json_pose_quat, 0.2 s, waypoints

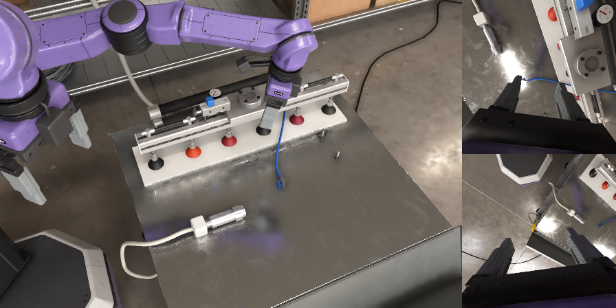R 420 61 1065, 0 0 -100, 0 100 0, 94. L 584 501 811, -18 -8 -98, -24 97 -4, 61. Camera 786 -166 1535, -25 57 -79, 92 39 -1
{"right": {"position": [0.420, 0.061, 1.065], "rotation": [0.000, 0.000, -1.000, 0.000], "gripper": 0.094}, "left": {"position": [0.584, 0.501, 0.811], "rotation": [0.095, 0.119, -0.988, 0.030], "gripper": 0.061}}

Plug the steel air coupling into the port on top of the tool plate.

{"left": {"position": [0.597, 0.492, 0.807], "rotation": [0.068, 0.283, -0.956, 0.040], "gripper": 0.059}}
